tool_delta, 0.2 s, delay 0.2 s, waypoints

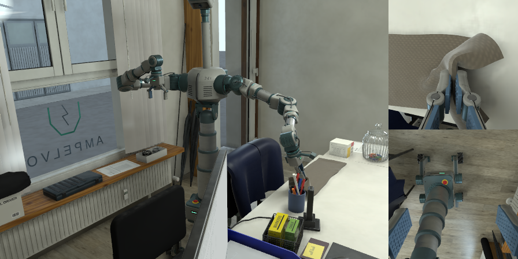R -224 365 1955, 0 100 0, -87 0 49, 96. L 513 705 1549, 39 92 5, -61 29 -74, 4. Base. Camera 1539, -1 27 96, 100 4 0

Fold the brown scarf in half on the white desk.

R499500500500500500500 L495517521502501501496 B500500500
